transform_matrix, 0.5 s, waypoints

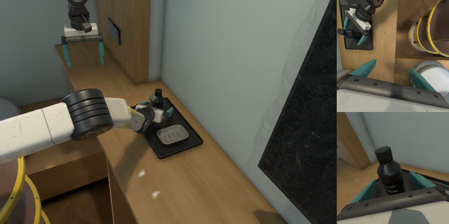R 844 148 55, 66 62 -42, 68 -73 0, 110. L 578 259 282, 0 0 -100, -98 19 0, 110. Camera 379 -696 849, 40 65 -65, 88 -47 7
right matrix: 0.311 0.682 0.661 0.844 0.289 -0.731 0.618 0.148 0.905 -0.001 -0.425 0.055; gripper: 0.110
left matrix: -0.186 -0.983 0.004 0.578 -0.983 0.186 0.001 0.259 -0.002 -0.004 -1.000 0.282; gripper: 0.110

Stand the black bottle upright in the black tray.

right matrix: 0.310 0.682 0.663 0.723 0.287 -0.731 0.618 0.026 0.906 -0.001 -0.423 0.154
left matrix: -0.186 -0.983 0.004 0.578 -0.983 0.186 0.002 0.259 -0.002 -0.003 -1.000 0.282
